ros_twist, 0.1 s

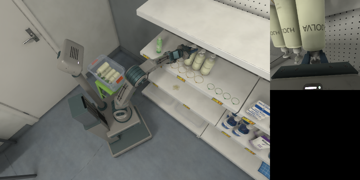R 750 83 1061, 99 -4 -11, 4 100 1, 28. Base. Camera 83 -446 1890, 13 45 -88, 90 -43 -9

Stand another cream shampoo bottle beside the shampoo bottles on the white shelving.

twist: {linear: {x: 0.000, y: 0.016, z: -0.005}, angular: {x: 0.01, y: 0.01, z: 0.88}}
gripper: {position: 0.018}
cmd_vel: {linear: {x: 0.000, y: 0.000}, angular: {z: 0.00}}
